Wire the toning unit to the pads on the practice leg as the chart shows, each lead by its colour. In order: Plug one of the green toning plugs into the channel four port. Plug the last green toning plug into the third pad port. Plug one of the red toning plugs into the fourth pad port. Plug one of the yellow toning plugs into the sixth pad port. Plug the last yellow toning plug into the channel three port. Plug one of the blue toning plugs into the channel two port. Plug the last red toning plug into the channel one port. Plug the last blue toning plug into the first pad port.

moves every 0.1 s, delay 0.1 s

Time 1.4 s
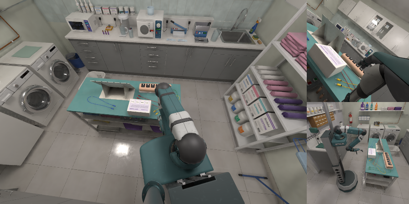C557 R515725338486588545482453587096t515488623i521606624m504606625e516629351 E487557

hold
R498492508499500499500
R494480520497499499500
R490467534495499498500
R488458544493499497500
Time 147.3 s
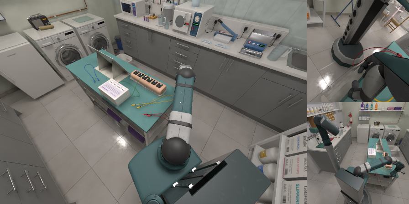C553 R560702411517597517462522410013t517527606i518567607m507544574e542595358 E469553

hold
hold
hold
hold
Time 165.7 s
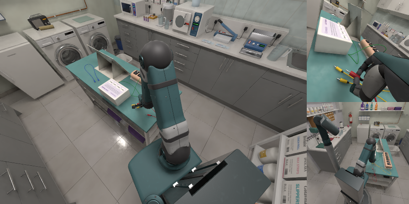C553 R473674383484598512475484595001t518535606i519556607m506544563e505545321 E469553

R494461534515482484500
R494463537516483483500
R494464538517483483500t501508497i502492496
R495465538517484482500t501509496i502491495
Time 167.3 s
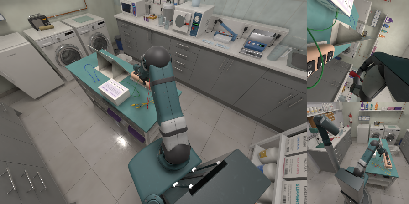C553 R478647457535533587408494539000t519535606i519555607m506544563e504564343 E469553

R504538522508499492500
R501536510504500496500
R500529503
R500516499t501513494i503487493m500501499
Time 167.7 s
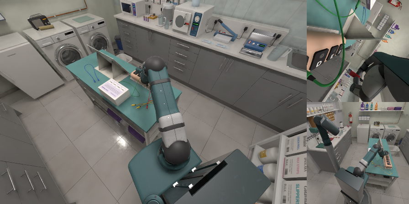C553 R479661464537524590408499538000t519535606i519555607m506544563e502577351 E469553

R500506499500500500500t501509496i502491495
Rt500506498i501493497
hold
R499501499i501493496
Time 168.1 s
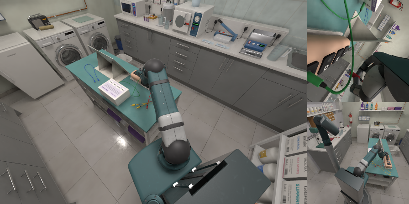C553 R479662464537524590408499538001t518535606i519555608m506545562e502578352 E469553

R500507499502500499500t501507497
R500513499504499499500
R500518499504499499500
R499519499504499498500
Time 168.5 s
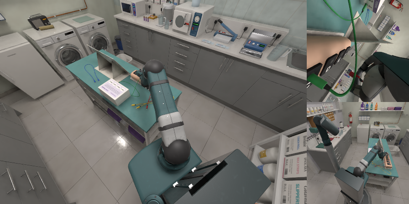C553 R479666463537521591407499538001t519535607i519555608m506545562e502583353 E469553

R500517498504499498500t500508496i502492496
R500512498504500499500
R501507499
R500503499501500500500
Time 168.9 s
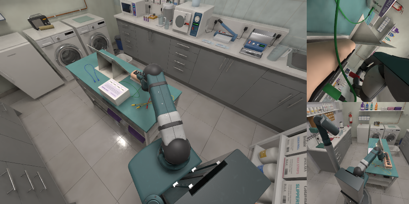C553 R479672463537515592407498537000t517535606i520555608m506545562e501588355 E469553

hold
R499500500t501509495i500491494
Rt501508496i500492495
R500500500
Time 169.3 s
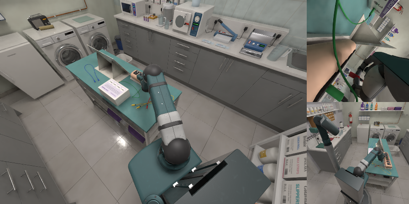C553 R479672463536515592407498537000t517535606i519555608m506545562e501588356 E469553

Ri502492496
hold
hold
hold
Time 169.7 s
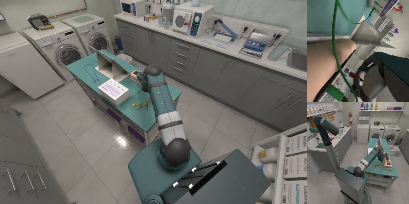C553 R479672463537515592407498537000t517535606i520555609m506545562e501588356 E469553

hold
hold
hold
hold
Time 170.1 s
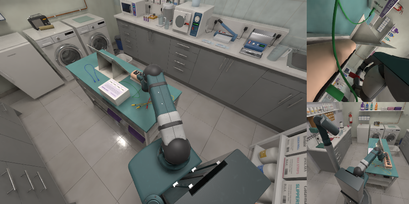C553 R479672463537515592407498537000t517535606i520555609m506545562e501588356 E469553

R500503500499500503500
R500505500497501506500
R499506500497501506500
R499505501497501505500
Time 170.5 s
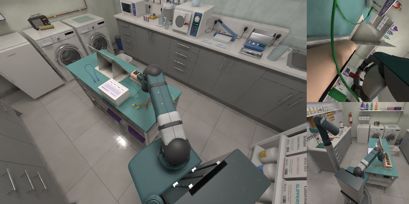C553 R479674463536520591408494538000t517535606i520555609m506545562e501589356 E469553

R500504500i500491495
R500503500i500492495
R500503500
R500503501
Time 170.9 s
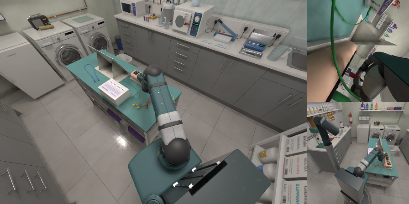C553 R479675463536522590408493539000t517535606i519555608m506545562e501589356 E469553

hold
R500502500
Rt502510495i502490494
Rt502512494i503489493
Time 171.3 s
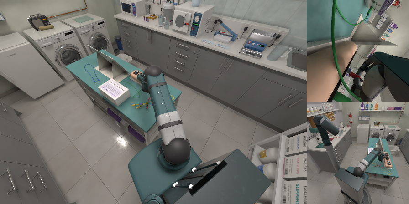C553 R479675463536522590408493539000t517535606i519555608m506545562e501590356 E469553

Rt502514493i503487492
R499502500t502515492i503485491
R499503500t503516491i504485490
hold
hold
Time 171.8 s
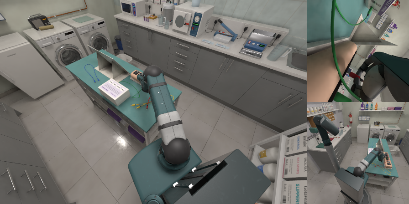C553 R479676463536522591408493539000t517535606i519555609m506545562e501590356 E469553

hold
hold
hold
R500503499
hold
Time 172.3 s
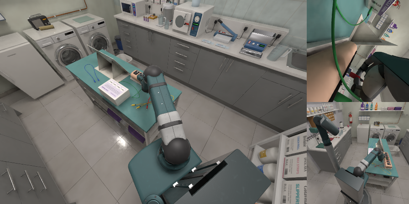C553 R479676463536522591408493539000t517535606i519555609m506545562e501590356 E469553

R499504499t502515492i503486491
R499505500
R500506500
R501507499
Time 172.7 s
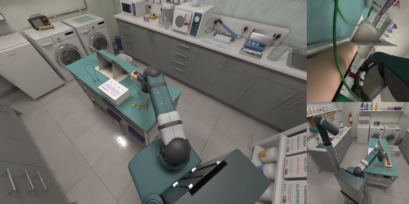C553 R479677463536522591408492539000t516536606i519555609m506545562e501591357 E469553

R500507500
R500508500500500500500
R500508500
hold
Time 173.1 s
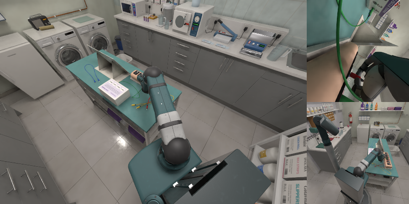C553 R479678463536522591408492539000t515536606i519555609m506545562e501592357 E469553

hold
hold
R499503500t504514493m500500501
R499502500t504510495i502491494m500499503
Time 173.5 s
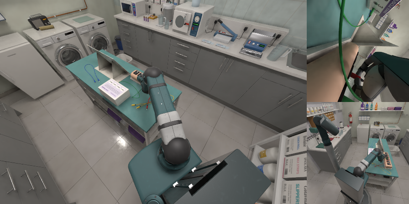C553 R479678463536522591408492539000t515536606i519555609m506545563e501592357 E469553

R499502500t503501498i500501497m500499506
Rt502495501i499507499m500498508
Rt502494500i498508499m500499508
Ri498507501m500500503
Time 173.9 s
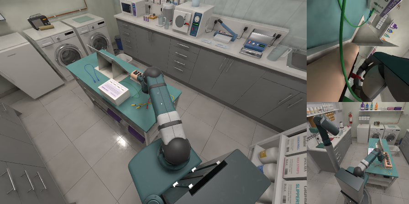C553 R479679463536522591408492538005t517532606i518561607m506543571e501592357 E469553

Rt501497500i499503500m500500502
Rm500500502
Ri500499500
R499499498
R495494486499499500500
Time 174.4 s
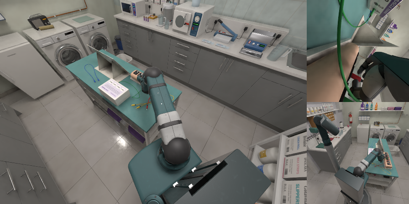C553 R479679463536522591408492538009t518529606i518564608m506543574e501592357 E469553

R490486472498497500500
R486476462496496500500t500501500
R484469458494496500500
R485469453489497503500
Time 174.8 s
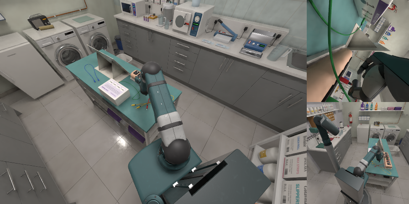C553 R473670449532527591406494534009t518529606i518564608m506543574e498578350 E469553

R487471449485498508500
R490474445480501514500
R492476444477504518500
R494480444475507519500
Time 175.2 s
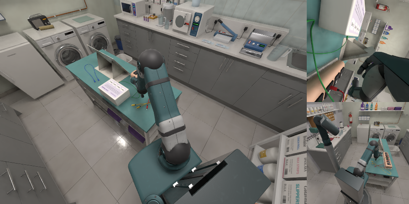C553 R468661426525554581408487537009t518530606i518564608m506543574e500556334 E469553

R495485447475509519500
R500498455474513519500
R505511464474516519500
R508521471474519519500
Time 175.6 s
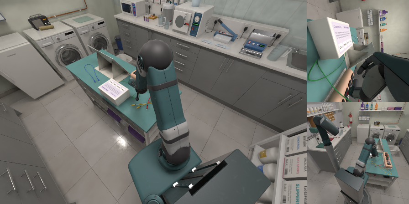C553 R468660407517583553421480557009t518530606i518564608m506543574e503546322 E469553

R509524474475521518500
R511525476476523517500
R512527477477524516500
R511531477478524514500
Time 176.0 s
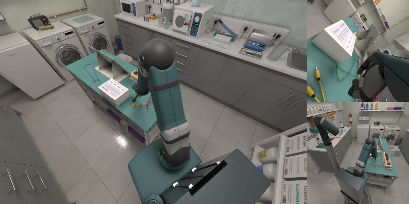C553 R472671395505598518448488585009t518530606i518564608m506543574e504546323 E469553

R511536478481523512500
R508542486488516508500
R505545495494508503500
R502539500
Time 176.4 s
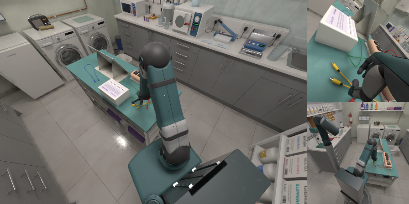C553 R474690388495600498470501595009t518530606i518564608m506543574e501554332 E469553

R500529500
R500516499
hold
hold
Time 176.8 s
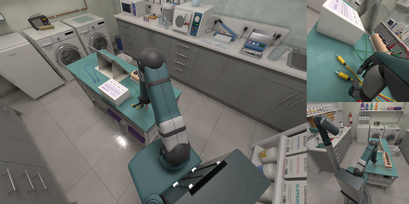C553 R474696388495600498470501595009t518530606i518564608m506543574e499560337 E469553

hold
R493504499501494497500t499498500i499503500
R487508498502489495500
R487513498502489495500i500502500
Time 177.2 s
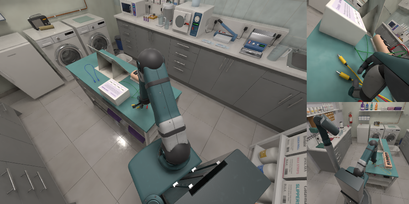C553 R472698387499600499463501593011t517528606i517566608m506543574e497561338 E469553

R491516498502493497500t500499500
R495515498
R498512500
R499509500500500500500
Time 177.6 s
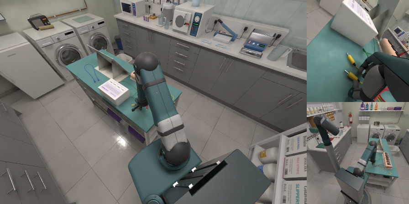C553 R470703387502600501457500590012t517528606i517566608m506543574e494566341 E469553

R500507500
R500504500
hold
hold
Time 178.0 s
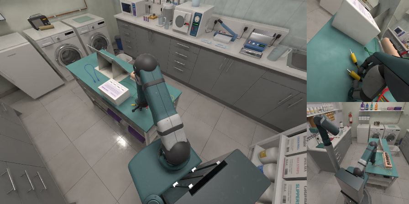C553 R470705387501600501457500590012t517528606i518566607m506543574e494567342 E469553

Rt500505500i500495500
R501501499
hold
Ri500495500
Rt500501500
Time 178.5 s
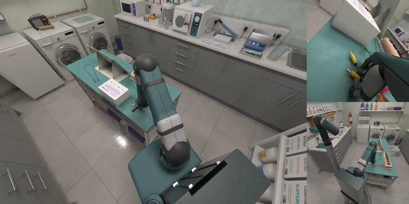C553 R470705387501600501457500590005t517532606i518562607m506543574e494567342 E469553

Rt500502500i500495500
Rt500503500i500495500
Rt500503500
R501501499t500500499i500499499
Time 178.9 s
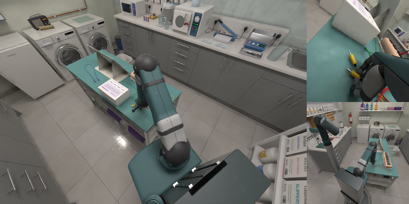C553 R470705387501600501457500590001t517534607i518558608m506543574e494567342 E469553

R501501499t501504497i501495497m500500498
Rt501508496i501492496m500500497
Rt501508496m500500497
Ri501492497m500500497
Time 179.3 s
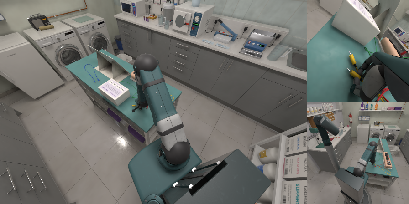C553 R470705387502600501457500590000t518535606i519557607m506543572e494567342 E469553

Rm500500497
Rt501508496m500500497
R501500500499505503500m500500497
R501500500496514509500
